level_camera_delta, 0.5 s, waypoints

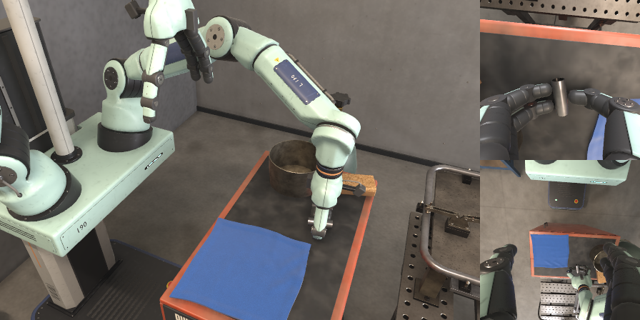R -117 319 655, 0 100 0, 42 0 91, 152, tips 0 -92 177, 15 90 178, -15 90 178. L 203 697 667, 1 100 3, -27 3 -96, 25, tips 0 25 159, 15 -22 160, -15 -22 160. Camera 701, 0 59 80, 100 0 0

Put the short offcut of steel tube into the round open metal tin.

R500500500 L500500500500500500494t500498499i500504499m500504499
